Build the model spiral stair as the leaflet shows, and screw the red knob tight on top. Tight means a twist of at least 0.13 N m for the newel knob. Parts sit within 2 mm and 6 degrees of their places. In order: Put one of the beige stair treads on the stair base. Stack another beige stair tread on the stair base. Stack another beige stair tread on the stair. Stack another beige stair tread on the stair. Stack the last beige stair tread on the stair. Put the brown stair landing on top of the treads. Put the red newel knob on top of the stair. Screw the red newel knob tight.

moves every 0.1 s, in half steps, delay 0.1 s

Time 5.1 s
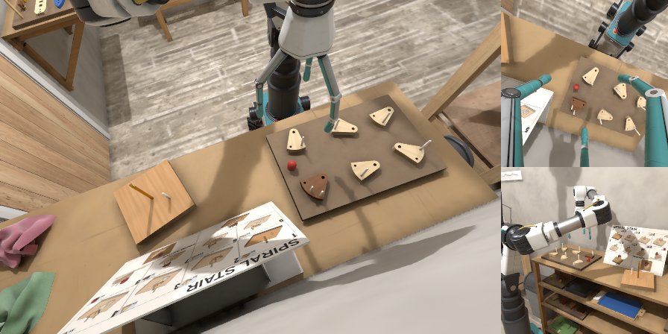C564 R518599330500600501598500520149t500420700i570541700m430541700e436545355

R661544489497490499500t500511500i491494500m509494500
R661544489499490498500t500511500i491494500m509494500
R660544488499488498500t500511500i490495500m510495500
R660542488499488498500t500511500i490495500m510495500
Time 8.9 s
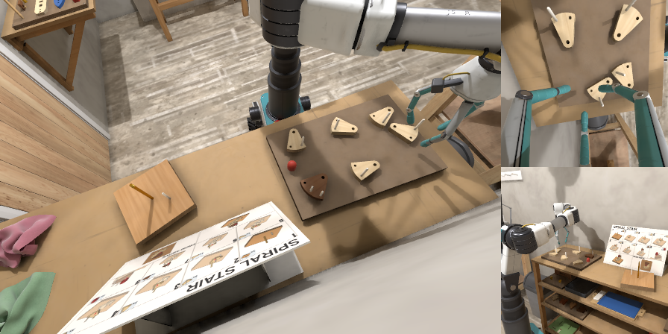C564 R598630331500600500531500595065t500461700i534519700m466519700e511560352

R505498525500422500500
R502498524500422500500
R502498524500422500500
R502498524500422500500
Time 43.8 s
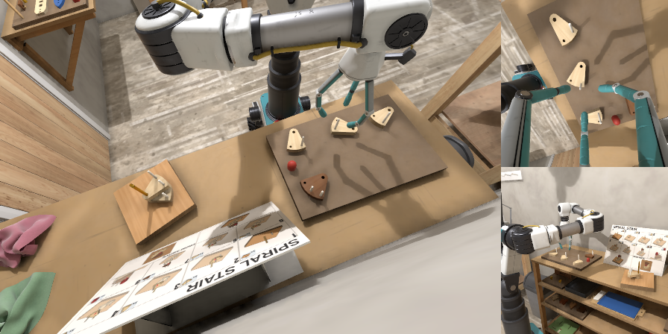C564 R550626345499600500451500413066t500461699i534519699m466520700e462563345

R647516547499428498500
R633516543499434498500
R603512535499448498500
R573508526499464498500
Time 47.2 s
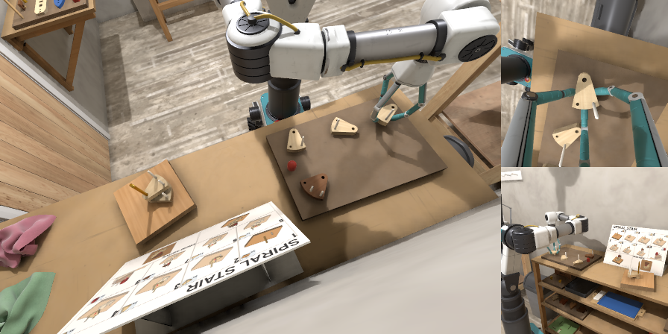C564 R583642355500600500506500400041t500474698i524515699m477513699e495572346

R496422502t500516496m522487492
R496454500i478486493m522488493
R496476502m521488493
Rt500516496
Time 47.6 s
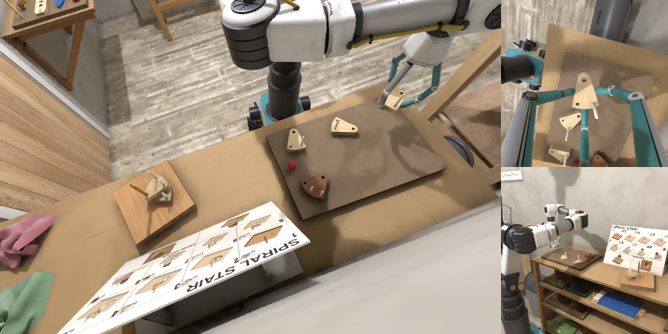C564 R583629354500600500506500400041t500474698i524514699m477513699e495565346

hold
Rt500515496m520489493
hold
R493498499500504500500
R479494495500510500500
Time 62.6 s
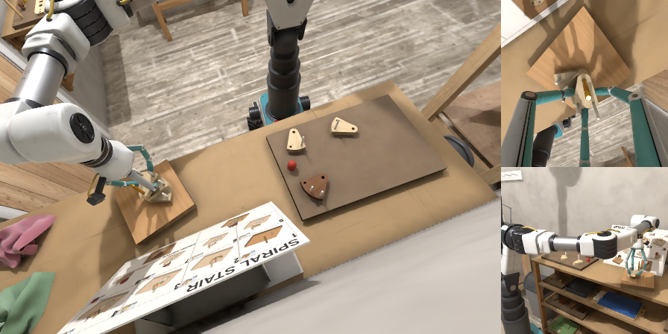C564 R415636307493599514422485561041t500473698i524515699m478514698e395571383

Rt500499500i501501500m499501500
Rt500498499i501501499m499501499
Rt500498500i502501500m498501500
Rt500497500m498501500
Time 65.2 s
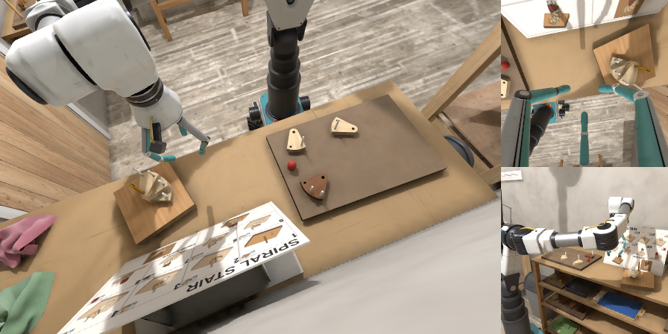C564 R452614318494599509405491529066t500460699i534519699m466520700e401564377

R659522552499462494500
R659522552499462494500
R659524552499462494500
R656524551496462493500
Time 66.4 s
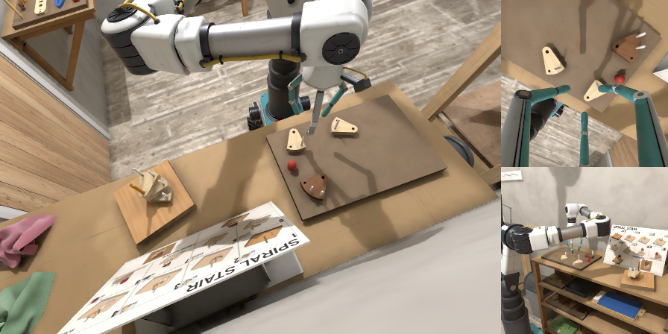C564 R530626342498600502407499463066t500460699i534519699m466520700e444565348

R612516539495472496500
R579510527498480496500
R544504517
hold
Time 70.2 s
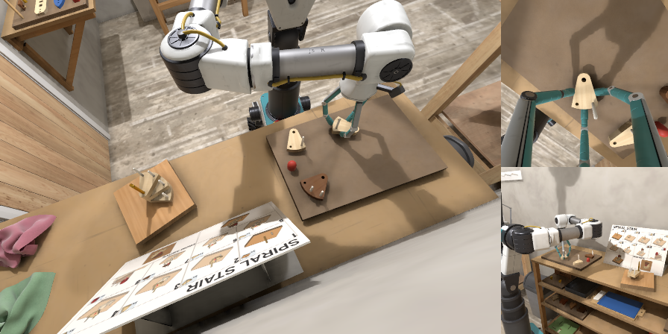C564 R553645349500600500416500445040t500473698i523514698m478513698e464574344

R498402501
R496422500
R496452500
hold
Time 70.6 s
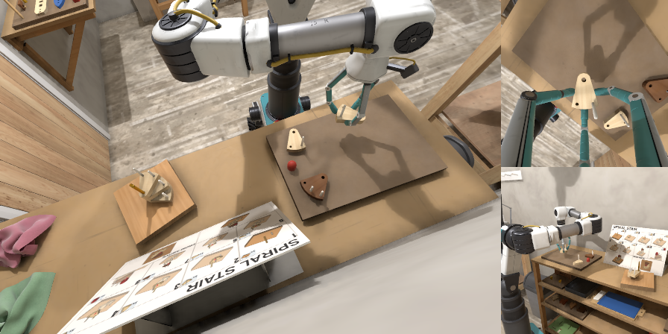C564 R552630349500600500416500445041t500473698i523515698m478513698e464566344

Rt500524493i468478487m532483488
hold
hold
R488496500500502500500i469480488m530483488
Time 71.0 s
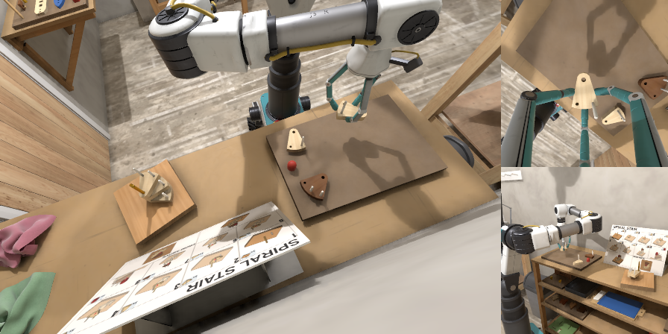C564 R552628348500600500416500446041t500473698i524514698m479513698e464565344

R469492494500504500500
R432486485502508499500t500523493i469480488m529483489
R400482475502512499500e397496520
R374478469503514501500e375496530
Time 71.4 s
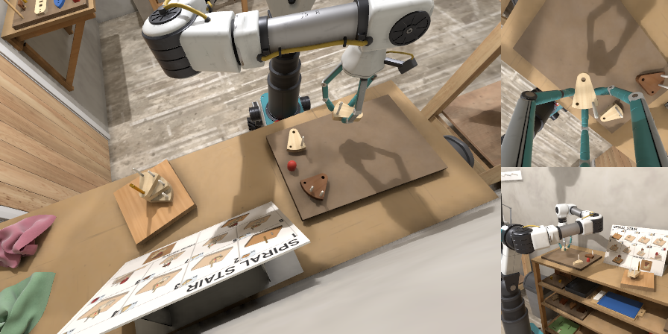C564 R547627347500600500415500447041t500473698i524514698m479513698e459565345

R360474465503516501500e369496540
R355474463504518503500e365500549
R354472462503518501500
R352472463504518503500
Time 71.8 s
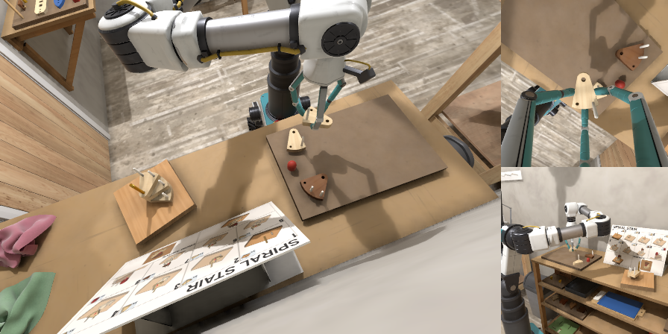C564 R525623341500600502411501455041t500473698i524514698m479513698e438564351

R352472463504518503500
R353474464504518503500
R352472463503520501500
R352472463501520502500e409500575
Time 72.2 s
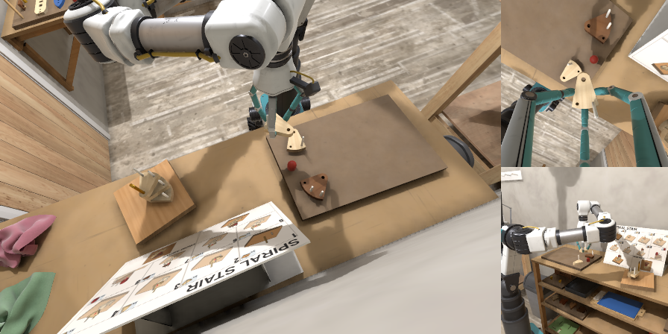C564 R500619334500600504407502465041t500473698i524514698m479513698e418565361

R352474463502518504500e418496575
R352478463502518504500t500523494m528484489
R352482463504518503500
R349486462504518503500
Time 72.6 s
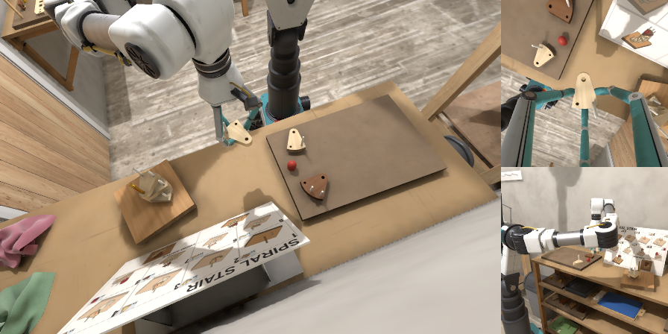C564 R475615328500600505403502475041t500473698i524514698m479513698e404565373

R350490464504518503500
R349494462502518504500t500522494i470481489m527485490
R350498464502518504500
R349500462502518504500i471481488m527486490
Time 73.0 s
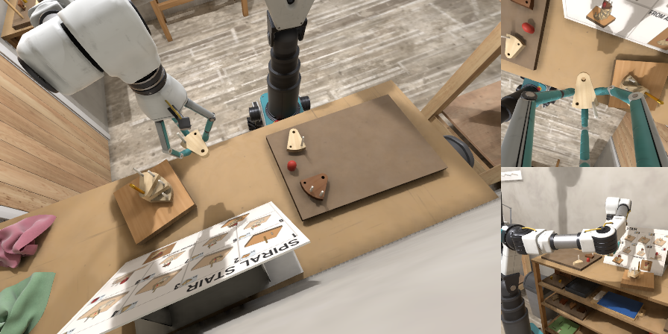C564 R450614321501600507401502485041t500473698i524514698m479513698e396566382

R350500464501518502500t500521494i470480488
R357500464501518502500
R366500468502516504500e494494510
R395498475502514504500
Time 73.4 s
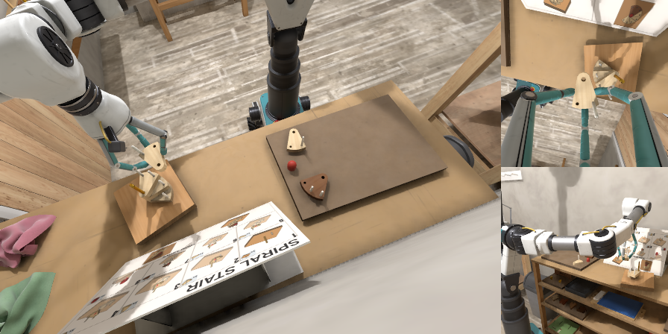C564 R425614314501600509400502496041t500473698i524514699m479513698e392567388

R427498483
R461498492
R483498498499502503500
R496496502
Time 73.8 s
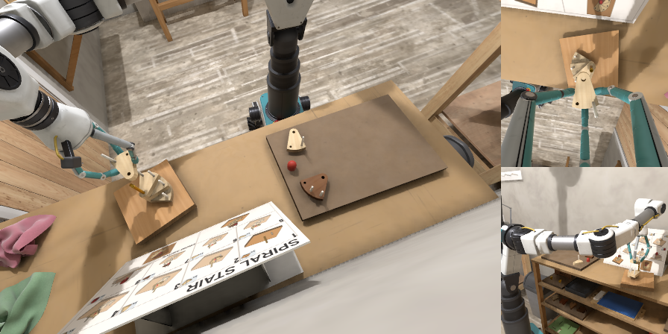C564 R410615310501600510400501502041t500473698i524514699m479513698e392566388

hold
R504496503498500501500
hold
hold
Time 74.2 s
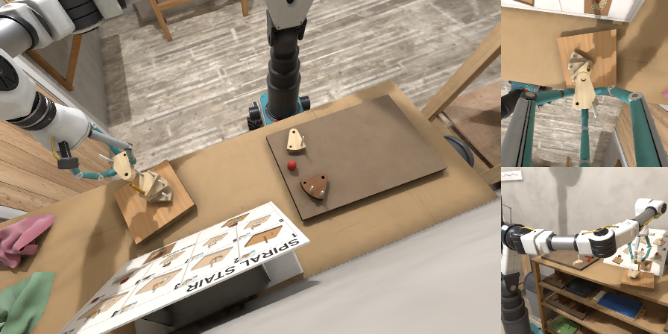C564 R409614310500600509400500502041t500473698i524514699m479513698e392566388

hold
hold
R502498499
R502498495500502500500
R499500487498504501500
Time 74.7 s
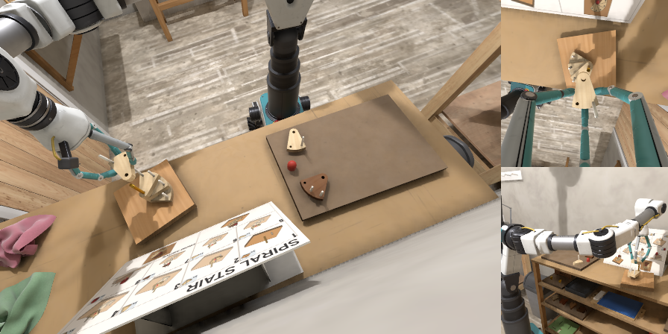C564 R409615310500600509400500502041t500473698i524514699m479513698e392566388

R501502481
R501500481498504501500
R501500486t501521494i469480487m526486490
R501502493
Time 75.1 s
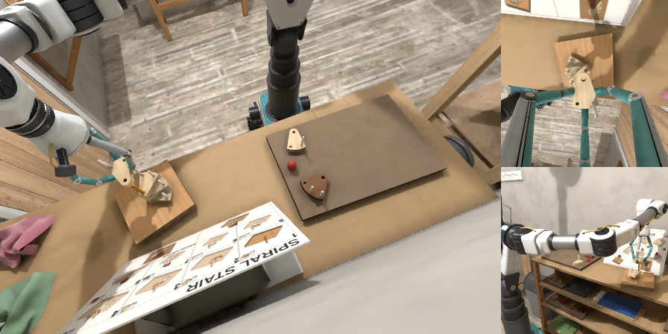C564 R409615307500600509400500505041t500473698i524514699m479513698e393566386

R501504497
R501506502
R503506501t501522494i468480487m526486491
R504508503
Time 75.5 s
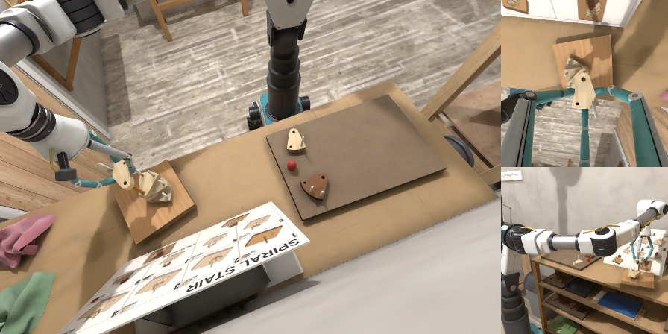C564 R409616306500600508400500505041t500473698i524514698m479513698e394566385

R502510504
R502508504500502500500t501521494i470480488m525486491
hold
Rt501521495i471481489
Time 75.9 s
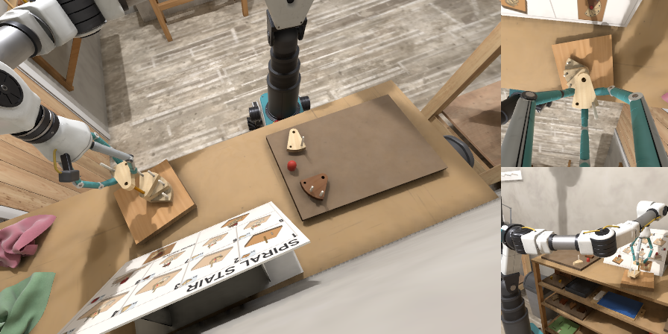C564 R409618306500600508400500505041t500473698i524515698m478513699e394566386

hold
Rt501520495i471480488
hold
R501498502t501520495i472480489m524487491
R500492504501498502500
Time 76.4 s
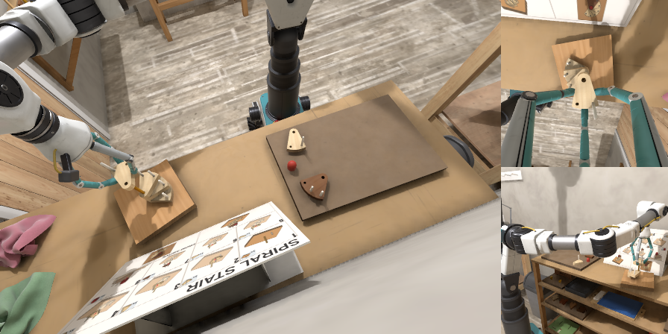C564 R409618306501600508400500506041t500473698i523515698m478513699e394567386

R500488504501496502500
hold
R502494504
R504498503
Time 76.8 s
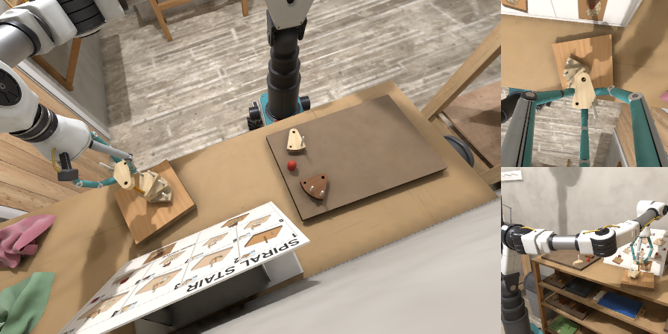C564 R409617306500600508400499504041t500473698i523514698m478513699e394566386

R504502503
R504506503500502500500t501520495m524488492
R501508502
hold
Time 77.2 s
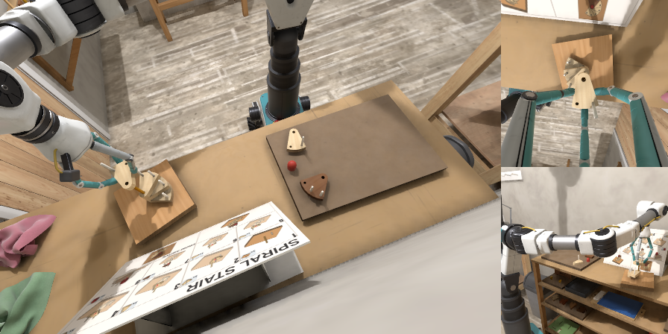C564 R409618306500600508400499505041t500473698i523514698m478513699e394566386

hold
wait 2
R503504501500502500500t501520495i472481489m523489492
R503508501500504500500
R503512501
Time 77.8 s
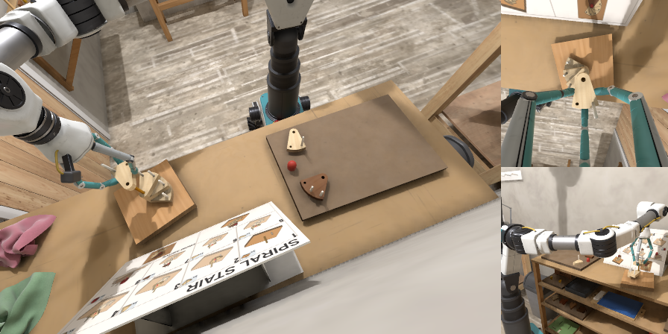C564 R409619306500600508400500505041t500473698i524514698m478513699e394567386

R501512502498500501500t501520494i471480488m523488492
R500510504494498501500t501520494
R501506506491496500500t501521494
R502504508489496501500
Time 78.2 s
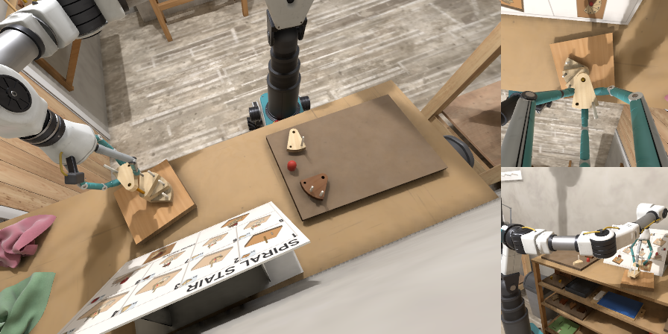C564 R409621306500600508400500506041t500473698i524514698m479513699e393568387

R502506508489498501500
R502510508492500502500
R503512505
R502510504t501521494
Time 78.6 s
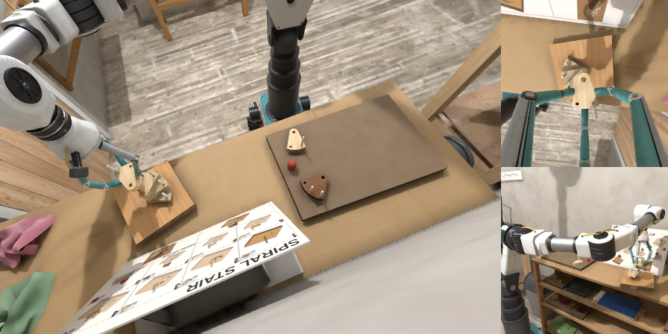C564 R409622306499600502400499504041t500473698i524514698m479513699e390569391

Rt501521494
Rt501521494
Rt501521495i472481489
Rt501521495
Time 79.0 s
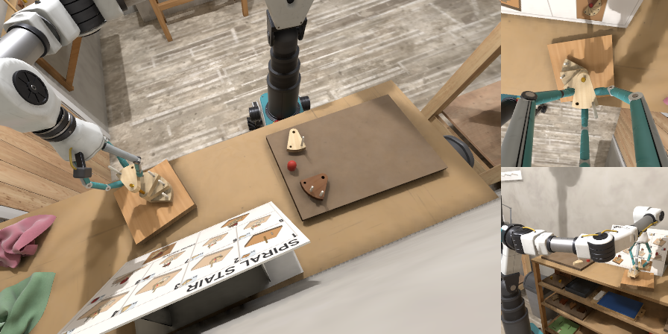C564 R409624306499600501400499504041t500473698i524514698m479513699e390569391

Rt501520495
R502500504t501520495m522489493
R504510503498502501500t501520495
R504524503496500502500t501520495i473481489m521489493
R503538501499498503500t501520495
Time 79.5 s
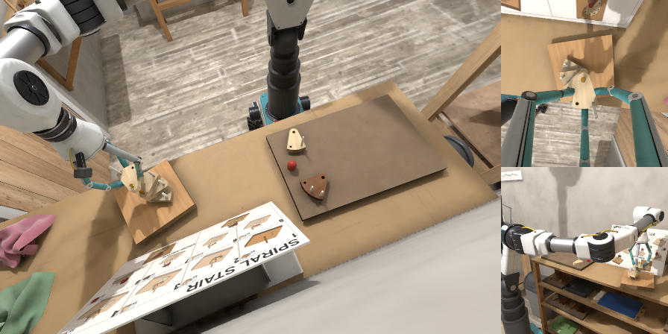C564 R409625306499600501400499505041t500473698i524514698m479513699e390569391

R501542502499496503500t501519495
R501536502t501519495i474481490m521490493
R499524503t501519495
R499510503498498501500t501520495i473481489
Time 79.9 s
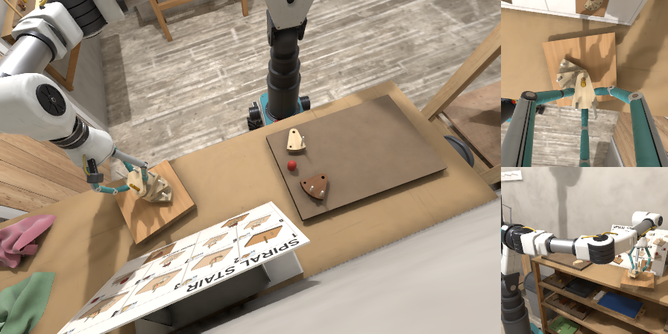C564 R409631306498600500400498503041t500473698i524514698m479513699e389571392

R501502502t501520495
Rt501520494m521489493
Rt501510498i486490496m511494497
Rt500500501i500500501m501500500
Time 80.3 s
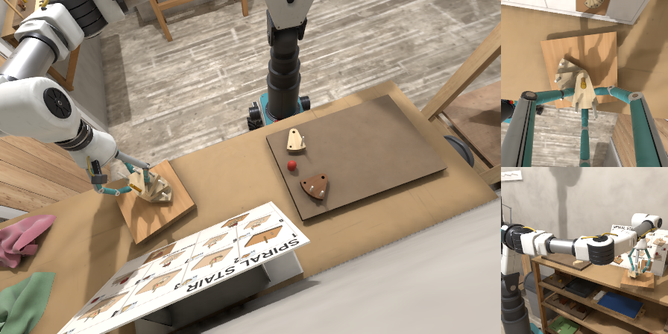C564 R409633306497600500400497502041t500473698i524514698m479513699e389571393

Rt500499500i501500500m499501500
Rt500499500i501501500m499501500
Rt500498499i501501499m498501499
Rt500498500i502501500m498501500
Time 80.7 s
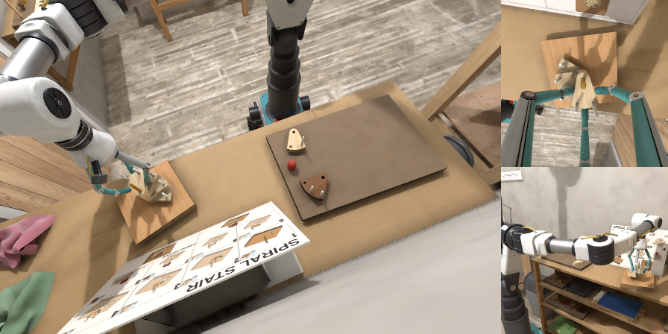C564 R409633306497600500400497502045t500470699i526515699m477514699e389571393

Rt500497500m498501500
Rm496502500
Ri502501500m496502500
Rt500499501m496501501
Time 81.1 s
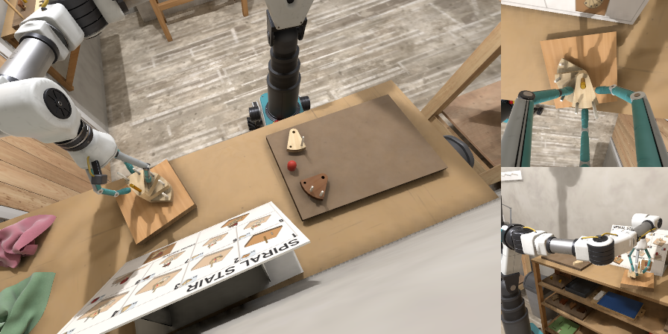C564 R409633306497600500400497502051t500467699i528516699m474516699e389572393

hold
Ri501501501
Rt500499500
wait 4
R502496504
hold
hold
R502480504
R504462503
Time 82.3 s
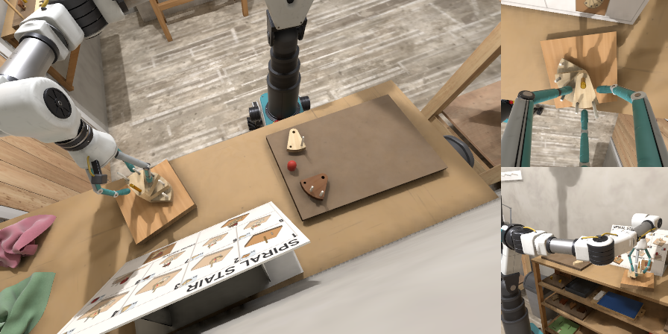C564 R409633306497600500400497502057t500465699i530518700m470517700e389571393

R504430503
R506404503
R528394510502494499500
R558402518502486499500t500498500i502501500m497502500e514472479
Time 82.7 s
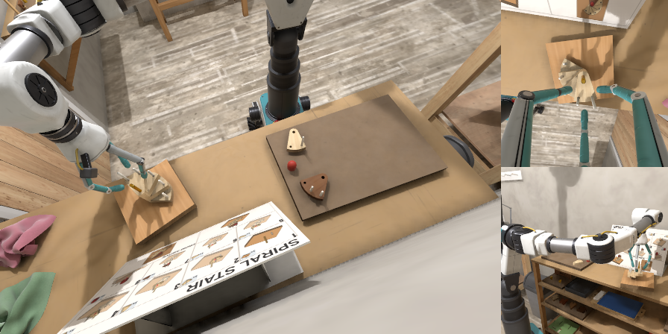C564 R409624306497600499400497502056t500465699i530518700m470517700e390569392

R598434529502482499500t500495500i504502500m495503500e514478479
R628468537501480502500e510488485
R647494543500480500500m498501500
R654506543502480499500
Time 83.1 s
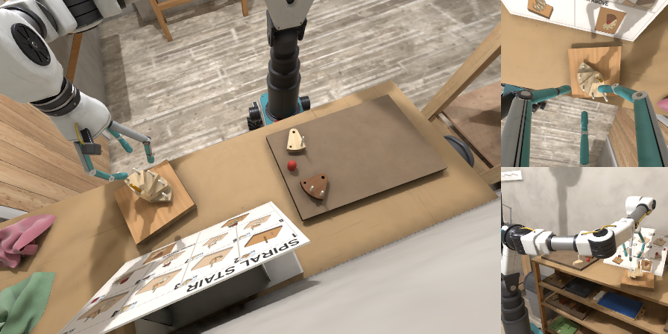C564 R422612310498600500400498494065t500461699i533519700m466519700e391566389

R654514543502482499500
R654520543501480497500
R653526546501480497500
R653528546501480497500e538500452
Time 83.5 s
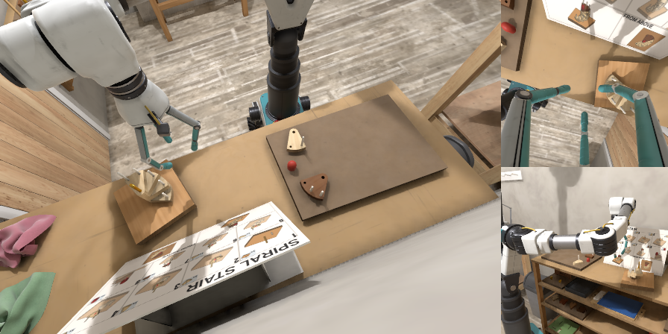C564 R447614316497600499402497483066t500461699i534520700m466520700e395566383

R652530544501480497500
R652532544501482497500
R652532544501480497500
R652532544501480497500
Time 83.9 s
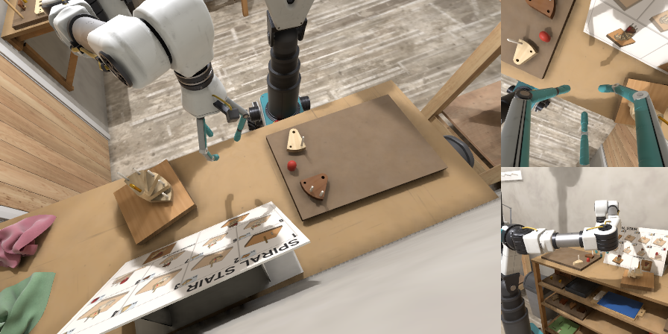C564 R472619323498600499404498472066t500461699i534519700m466520700e403566374

R652530544501480497500
R649530544501482497500e584506433
R644530542501482497500e589506438
R634528541501482497500e590504444
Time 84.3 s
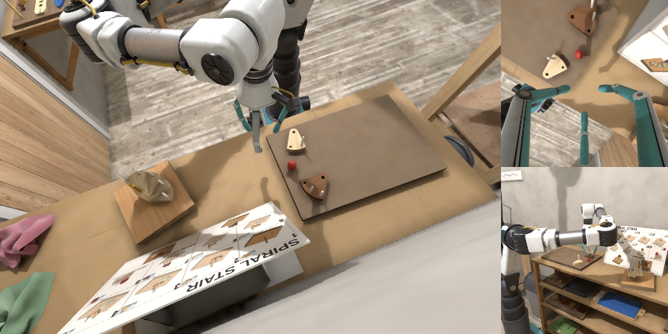C564 R497625330499600500408499461066t500461699i534519700m466520700e417567362

R607522533501486497500
R577514524499490498500
R542508514
hold
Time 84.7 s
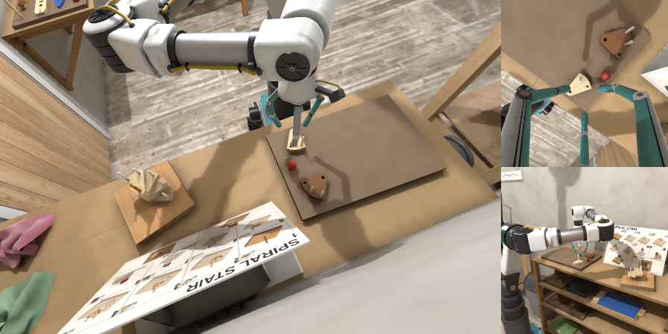C564 R516629336499600500412500453066t500461699i534519700m466520700e430567354

hold
R502498504
hold
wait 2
R503508501
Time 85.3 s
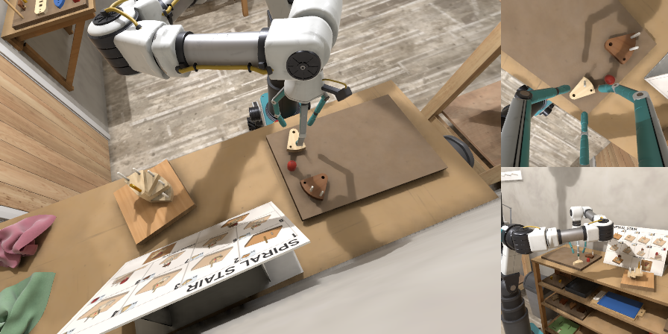C564 R518630337500600500412500452066t500461699i534519700m466520700e432568353

R503522501
R502544499
R502562499500502500500
R502570499
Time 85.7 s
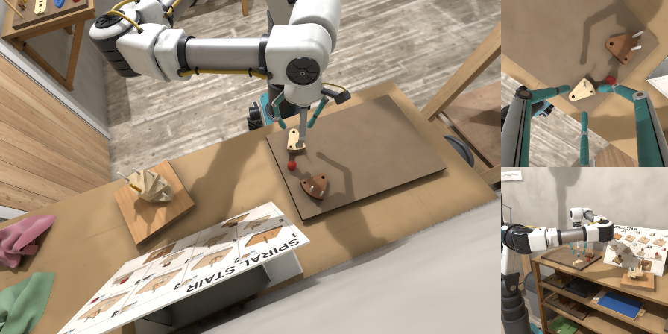C564 R518633336500600500412500452066t500461699i534519700m466520700e432569353

R502566499
R503550501
R501536502
hold
